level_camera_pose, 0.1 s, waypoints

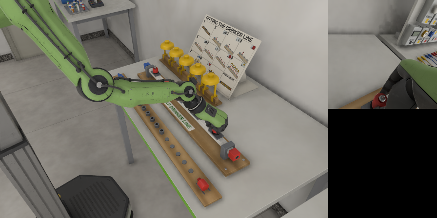R 151 684 710, 10 97 23, 90 0 -43, 12, tips 15 28 124, 15 64 125, 7 44 63, -10 43 56. Base. Camera 786, -4 63 77, 100 7 0
R538671427510597523590500457012t500500500i500500500m500500500r500500500 B500500500

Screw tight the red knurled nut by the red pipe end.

R538671427520591536587500450000t504514496i502488497r500499500
